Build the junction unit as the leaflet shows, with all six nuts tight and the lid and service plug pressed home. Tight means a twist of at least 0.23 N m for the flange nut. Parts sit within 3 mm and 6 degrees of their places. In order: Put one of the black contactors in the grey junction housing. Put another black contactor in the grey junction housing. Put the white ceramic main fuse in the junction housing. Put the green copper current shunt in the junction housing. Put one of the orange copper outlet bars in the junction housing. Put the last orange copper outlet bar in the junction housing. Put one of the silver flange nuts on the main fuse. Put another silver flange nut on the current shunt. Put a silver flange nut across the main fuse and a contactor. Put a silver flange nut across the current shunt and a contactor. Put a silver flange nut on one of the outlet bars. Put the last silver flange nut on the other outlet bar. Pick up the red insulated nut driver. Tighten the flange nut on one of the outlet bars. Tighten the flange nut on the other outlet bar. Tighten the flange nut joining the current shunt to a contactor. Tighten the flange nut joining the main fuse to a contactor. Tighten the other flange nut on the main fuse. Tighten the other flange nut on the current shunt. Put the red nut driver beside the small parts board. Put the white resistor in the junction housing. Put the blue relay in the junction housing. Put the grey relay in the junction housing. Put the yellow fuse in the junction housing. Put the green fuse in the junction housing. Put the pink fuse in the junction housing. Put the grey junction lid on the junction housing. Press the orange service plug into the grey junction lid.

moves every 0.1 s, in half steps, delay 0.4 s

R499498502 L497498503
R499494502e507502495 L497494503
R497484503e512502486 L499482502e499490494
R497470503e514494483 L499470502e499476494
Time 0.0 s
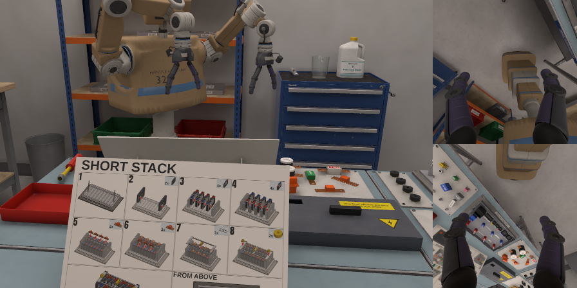C519 R469566615500600500571500570126t500426646i500574647e415489601 L548573652500600500429500430126t500575646i500426647e535496707

R497458503e516482484 L496458502e497464495
R497446503e515474489 L496446502e494458495
R499446502e512470495 L497444503e492458494
R499452502e510466498 L499452502e495460493
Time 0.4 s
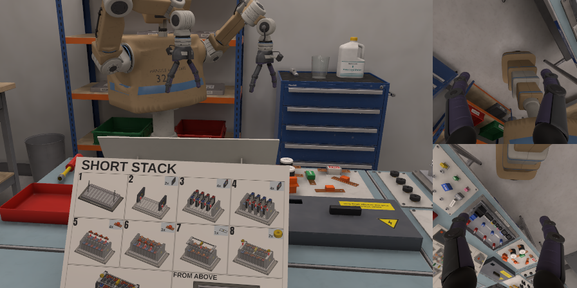C519 R469563615500600500572500570126t500426646i500574647e416488599 L548569652500600500429500430126t500575646i500426647e535493707

R497456503e507462501 L499456502e498462493
R499456502e504460501 L499456502e499462494
R499456502e504460501 L497456503e499462494
R497456503e503460500 L497456503e498462496
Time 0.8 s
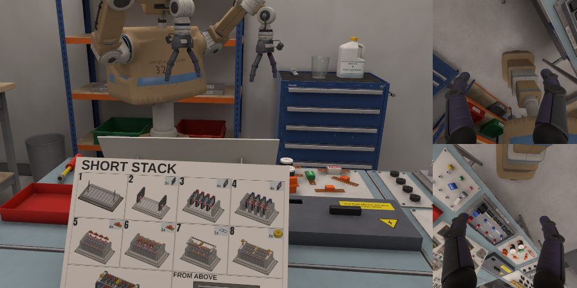C519 R469552615500600500571500570126t500426646i500574647e418481597 L548558652500600500429500430126t500575646i500426647e534483706

R497458503e502460501 L497458503e498462496
R499456502e502460501 L497456503e498462493
R499458502e503460500 L497458503e499464494
R496464502e504464498 L499464502e502466494
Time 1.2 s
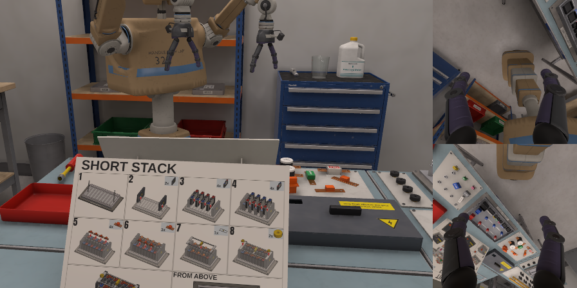C519 R469543615500600500571500570126t500426646i500574647e418472597 L548549652500600500429500430126t500575646i500426647e534474706

R496472502e505468494 L499472502e505470494
R499484502 L497486503
hold
R497498503
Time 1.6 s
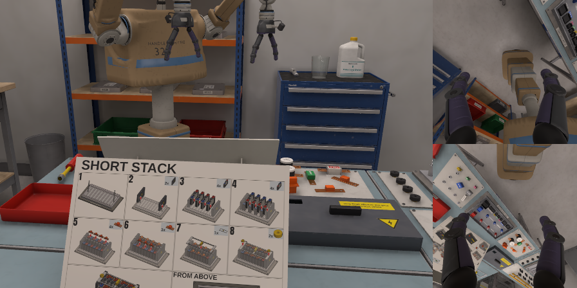C519 R469534615500600500571500570126t500426646i500574647e418463597 L548541652500600500429500430126t500575646i500426647e534466706

hold
hold
R491508492500488500500e491498495 L506504521500490497500t500497500i500504500
R483522480500474500500e479498491 L517516543499478494500t500488500i500512500
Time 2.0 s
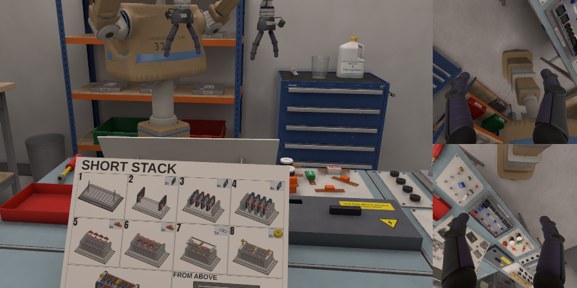C519 R469533615500600500571500570126t500426646i500574647e418461597 L548539652500600500429500430126t500575646i500426647e535464706

R472534469500460500500e465496486 L529528566499466492500t500488500i500512500e538504555
R466544459500450500500e459496487 L536536582501458490500t500489500i500511500e540506565
R462552452501442498500e462506476 L540540596501450490500t500493500i500511500e545514571
R457558449501438498500 L544546604499444489500t500494500i500511500e545524574
R457558446498436499500 L546546604500444487500t500495500i500511500
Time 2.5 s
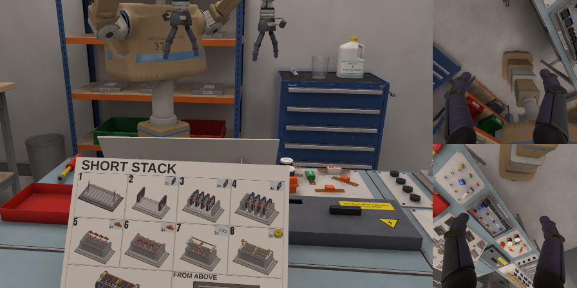C519 R466536612500600500561500579126t500426646i500574647e413461595 L551542657503600500437502422117t500567646i500434647e540464714

R455560444498434499500e471542457 L548548605500444487500t500494500i500504500
R457558446498436499500 L548546602502446488500t500493500i500504500
R457558446498436499500 L545546602503446487500t500501500i500505500
R457558446497434500500 L546546604502444486500t500491500i500522498
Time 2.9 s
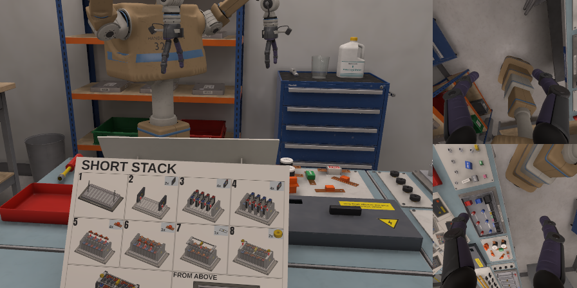C519 R458549601500600501522499598126t500426646i500574647e405464589 L561552678511599502471505404094t500557646i500447647e550468731

R457558449499434502500 L546546604502444486500t500498500i500501500
R459554450498438499500e473548473 L548546605500444487500i500498500e511538556
R463548454498446499500e474546475 L548546605500446487500t500501499i500489500
R471538466498460499500e481538482 L544542597500448487500
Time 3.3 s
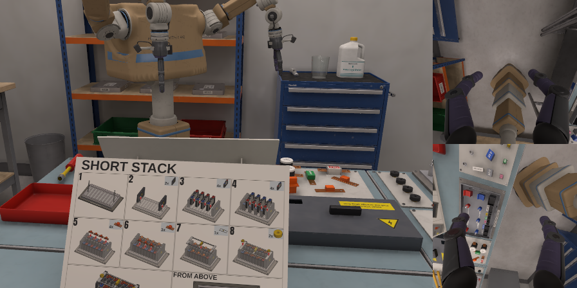C519 R449562589500600501474499597126t500426646i500574647e397473581 L572563700517598508512506401083t500553647i500453647e556476746

R481524479497472500500e490532487 L540538586502454488500
R491510490497486500500 L531528565503464490500e505536525
L521516544502476491500e504524514
R497498500 L508506522
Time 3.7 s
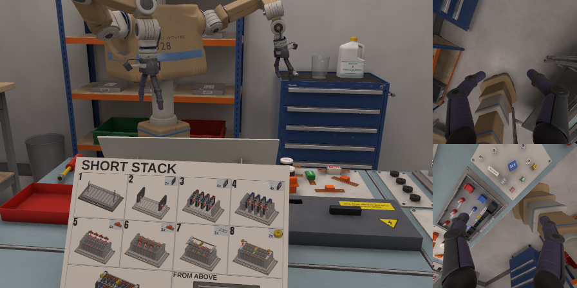C519 R441574578500600501436499577126t500426646i500574647e391482576 L582573722521597516551503414078t500549646i500454647e557485759

R496498502500500500500 L501500508
hold
L498496499500500500500
hold
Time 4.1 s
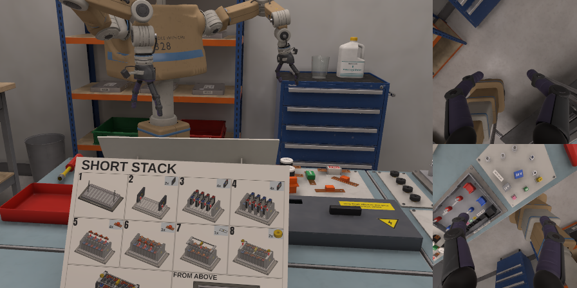C519 R440576576500600500430500571126t500426646i500574647e390484575 L589579735522595522570500429080t500549646i500452646e558491764

L497496500
hold
hold
R497496500 L496494502
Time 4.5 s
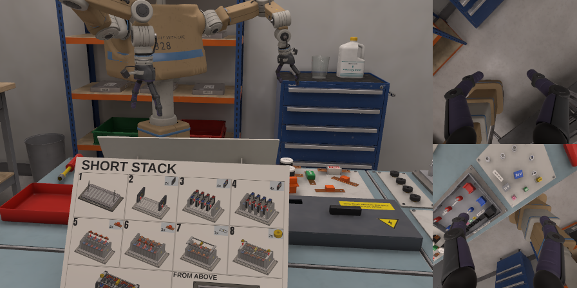C519 R440576576500600500430500571126t500426646i500574647e390484575 L589579735522595522570500429080t500549646i500452646e558491764

R496494502 L494492501
R496496502
hold
hold
hold
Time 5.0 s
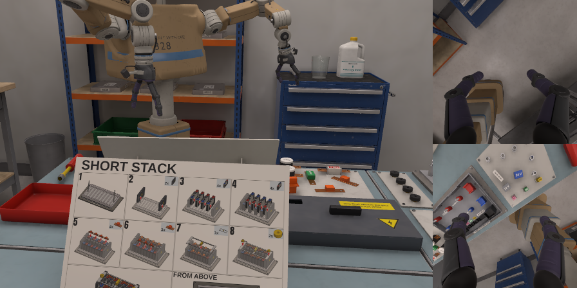C519 R440576576500600500430500571126t500426646i500574647e390484575 L589579735522595522570500429080t500549646i500452646e558491765

B501500498
B504501492
B509501483
B515501472
B520502461
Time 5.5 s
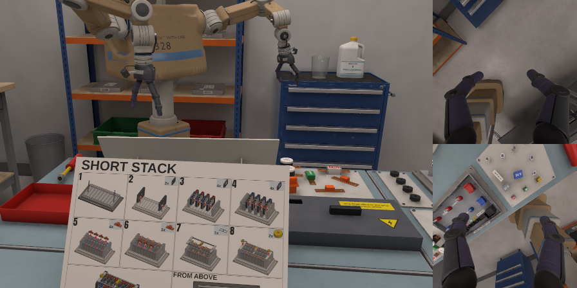C519 R439576576500600500430500571126t500426646i500574647e390484575 L589579734522595522570500429080t500549646i500452646e558491764

B525503452
B530503444
B534503435
B536503430
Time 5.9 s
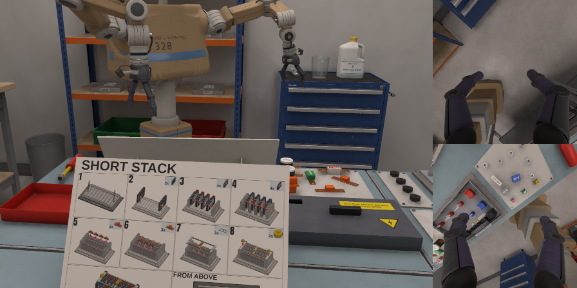C519 R435576573500600500436500577126t500426646i500574647e385484575 L596579718524595520564500423080t500549646i500452646e568490750

B539503425
L496496502 B540503423
B541503421
B542503420
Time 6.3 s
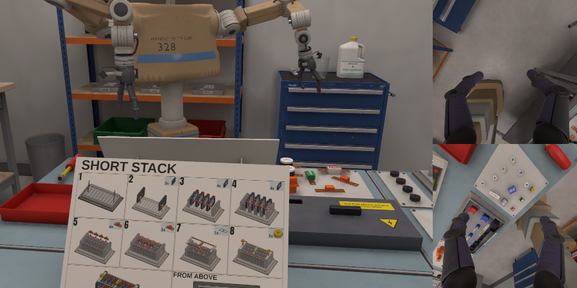C519 R422576566500600500451500587126t500426646i500574647e374484578 L608579678527595515549500413080t500549646i500452646e586490715

B541503423
B540503424
B537502430
B534502435
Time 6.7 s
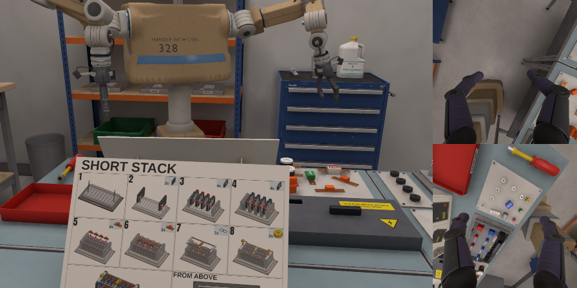C519 R405576561500600500473500596126t500426646i500574647e361484584 L612579627530595508527500404080t500549646i500452646e599491668

B531503440
B526503450
B522502459
B516502469
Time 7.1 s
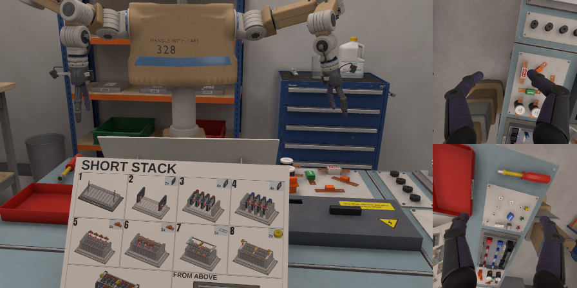C519 R388576560500600500495500600126t500426646i500574647e350484592 L605579580531595502505500400080t500549646i500452646e601491622

B510501480
B505500490
hold
hold
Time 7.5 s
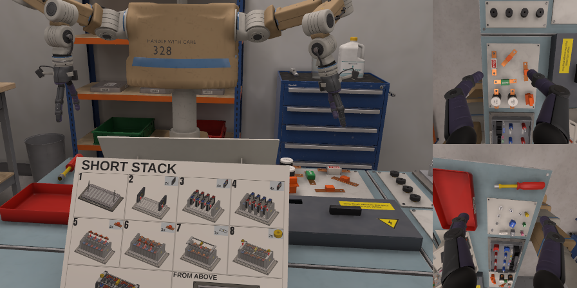C519 R378576561500600500507500600126t500426646i500574647e345484598 L596579553531595498493500400080t500549646i500452646e598491596

hold
hold
hold
hold
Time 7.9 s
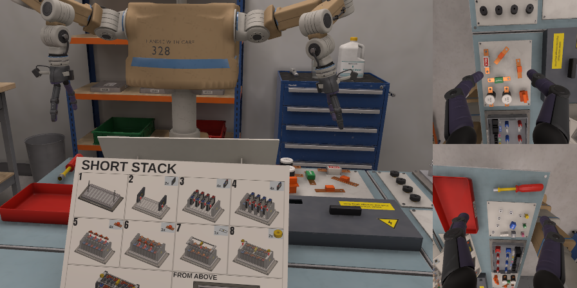C519 R377576562500600500509500600126t500426646i500574647e344484599 L594579549531595497491500400080t500549646i500452646e597491592

hold
hold
hold
hold
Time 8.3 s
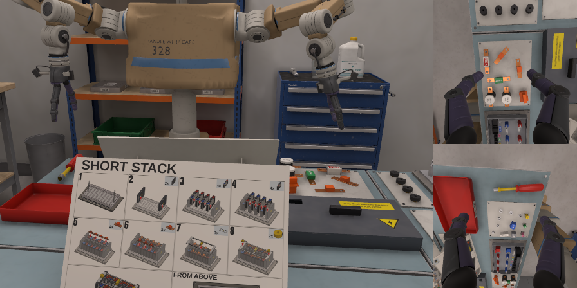C519 R377576561500600500509500600126t500426646i500574647e344484598 L594579549531595497491500400080t500549646i500452646e597491592

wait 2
L483510504500500503500t500491500i500508500
L466526506501500508500t500486500i500513500
L448542506501500514500
L434556507502500517500t500496500i500506500e495528478
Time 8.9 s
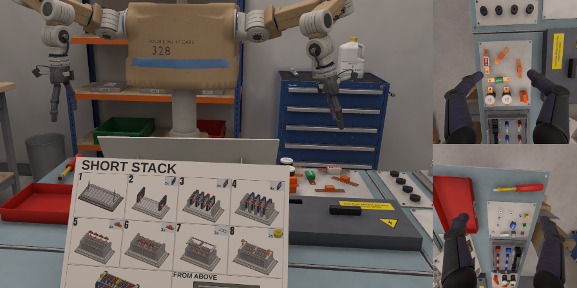C519 R377576562500600500509500600126t500426646i500574647e344484598 L594579549531595497491500400080t500549646i500452646e597491592

L420566509501502521500t500486498i500521496e496544476
L414572509501500524500t500496500i500507500e495556475
L416574510501500524500t500484497i500522495e492556475
L421570510502500523500t500506501i500492502e491556477
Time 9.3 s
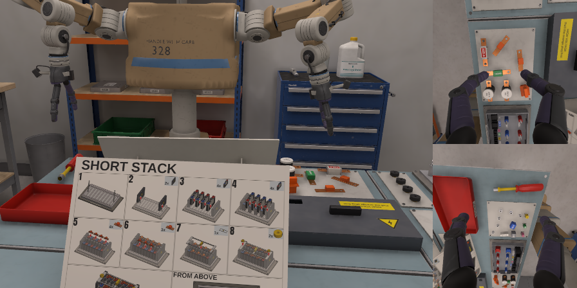C519 R377576562500600500509500600126t500426646i500574647e344484598 L583588550522597498491500400056t500536646i500464646e596494588

L437554507500500518500t500506501e491544482
L454542506498500514500
L473530504
L490520502499500504500
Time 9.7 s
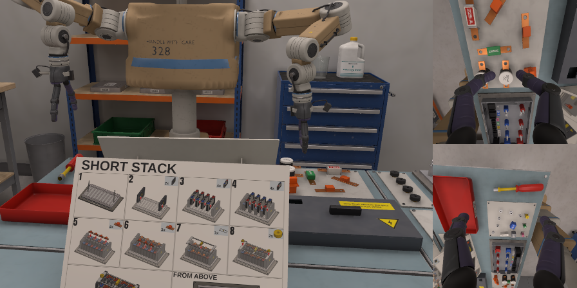C519 R377576562500600500509500600126t500426646i500574647e344484598 L565604552507600500490501400028t500525644i500480644e594506583

L497512503e498518499
L500508503e500514500
Le498510499
L500500503
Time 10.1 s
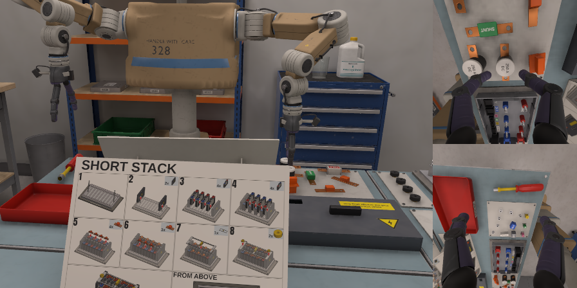C519 R377576562500600500509500600126t500426646i500574647e344484598 L559612552501600500490500400050t500534646i500467647e592511580

hold
hold
hold
L499512502
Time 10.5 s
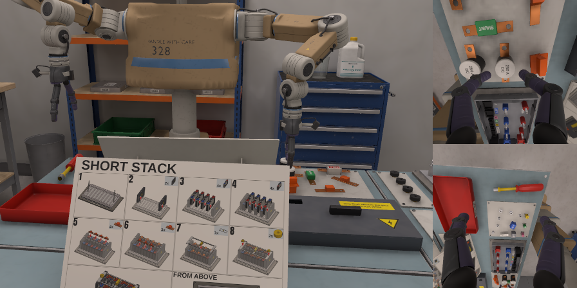C519 R377576562500600500509500600126t500426646i500574647e344484598 L559614552500600500490500400051t500534646i500467647e593513581

L499528502500502500500
L499532502
L499528502
L499516502
hold
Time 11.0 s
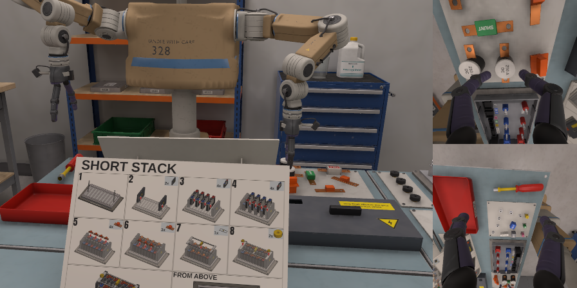C519 R377576562500600500509500600126t500426646i500574647e344484598 L559616552500600500490500400051t500534646i500467647e592515580

hold
L500498503t500495500i500505500
hold
Li500505500
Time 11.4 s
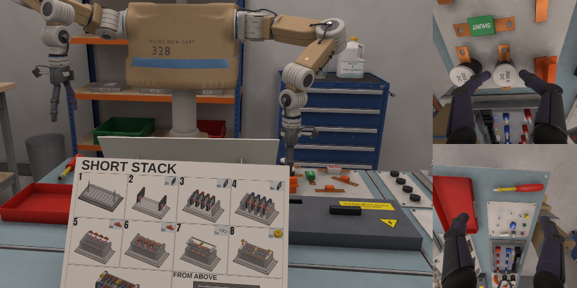C519 R377576562500600500509500600126t500426646i500574647e344484598 L559621552500600500490500401051t500534646i500467647e591517579

Lt500495500i500505500
Lt500499500i500501500
Lt500488497i500518495
Lt500476491i500535485
L500494503t500468486i500545476
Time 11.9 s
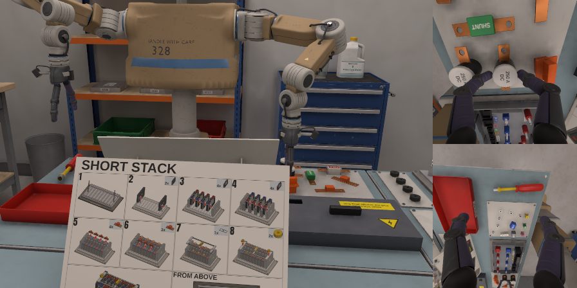C519 R377576562500600500509500600126t500426646i500574647e344484598 L559621552500600500490500401041t500529646i500471647e591517579

L500478503i500543477
L499454502t500468486i500544477
L490428499
L478414498t500469487
L444430495
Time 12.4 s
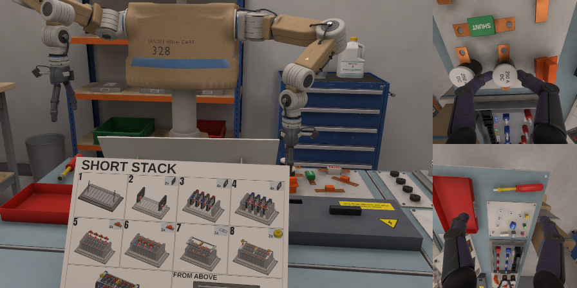C519 R377576561500600500509500600126t500426646i500574647e344484598 L559620553500600500490500401037t500527645i500473646e592516580

L406456492
L382480488e415486421
L378492487
L378494487
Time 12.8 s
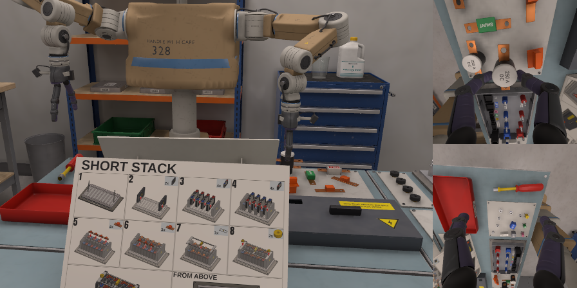C519 R377576562500600500509500600126t500426646i500574647e344484598 L553605552500600499490499401037t500527645i500473646e591510579

L378496490
L381496489
L378496487
L380496488
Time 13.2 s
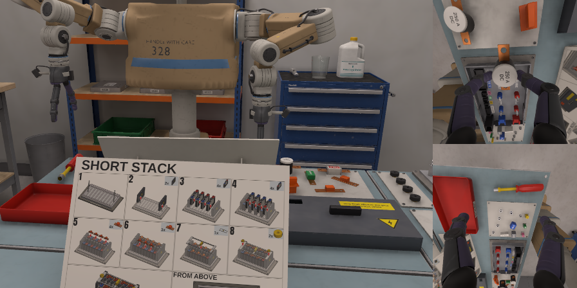C519 R377576561500600500509500600126t500426646i500574647e344484598 L527603548501600500490500401037t500527645i500473646e572508564

L388500490
L415516492e413514492
L446534496e440522500
L476540498e463526501
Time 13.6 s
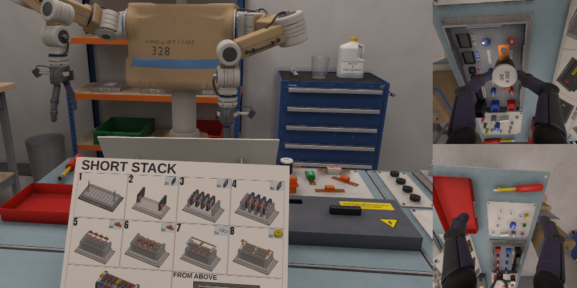C519 R377576562500600500509500600126t500426646i500574647e344484599 L501603546501600500490500401037t500527645i500473646e548510555

L496534499
L503518500
hold
hold
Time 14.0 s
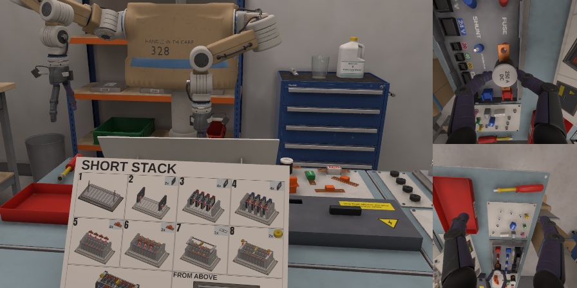C519 R376576562500600500509500600126t500426646i500574647e344484599 L487610544501600500490500401037t500527645i500473646e533515555

L503494503
hold
hold
hold
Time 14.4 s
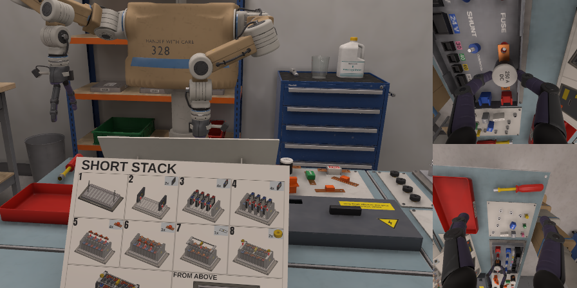C519 R377576562500600500509500600126t500426646i500574647e344484598 L487613544500600500490500401037t500527645i500473646e532517555

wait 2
L502498501
L503500500
L503502500
L502502501
L502504501
L503506503
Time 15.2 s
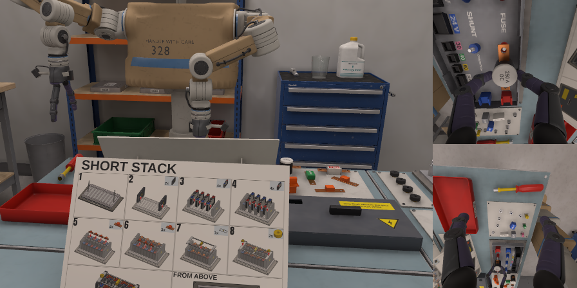C519 R377576562500600500509500600126t500426646i500574647e344484599 L487613544500600500490500401037t500527645i500473646e532517555

L503504503
L503502503
L502500504
hold
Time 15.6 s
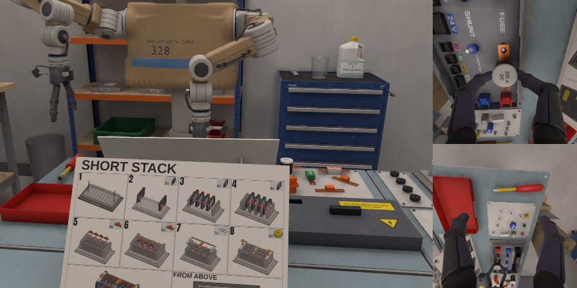C519 R377576562500600500509500600126t500426646i500574647e344484599 L487614543500600500490500401037t500527645i500473646e532518555

L502496501
hold
L503498503
L503506503
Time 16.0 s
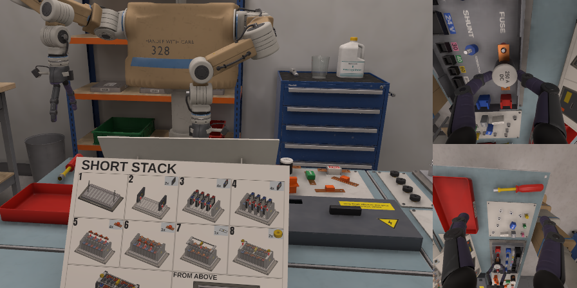C519 R377576562500600500509500600126t500426646i500574647e344484599 L487616544500600500490500401037t500527645i500473646e532519555

L503514503
L503512503
L502506501
hold
